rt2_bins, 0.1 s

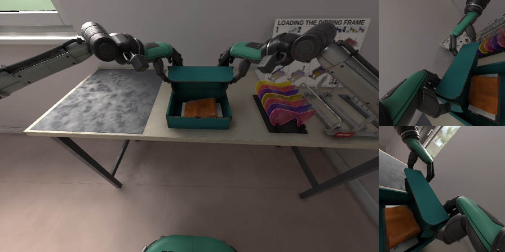R 628 -95 175, 37 23 -90, 64 64 43, 37, tips 17 21 125, 21 73 125, 4 73 125, -13 73 122, -28 75 109. L 627 88 174, 37 -23 -90, -64 64 -43, 37, tips 15 -20 125, 21 -73 125, 4 -73 125, -12 -74 121, -28 -76 109. Base. Head 3 34. Camera 192 5 392, 67 5 -74, 6 -100 -1

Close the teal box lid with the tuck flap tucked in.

0 125 128 125 128 122 128 164 128 128 128 128 128 128 128 128 128 128 128 128 128 128 128 125 128 125 128 122 128 160 128 128 128 128 128 128 128 128 128 128 128 128 128 128 128 128 128 128 128 128
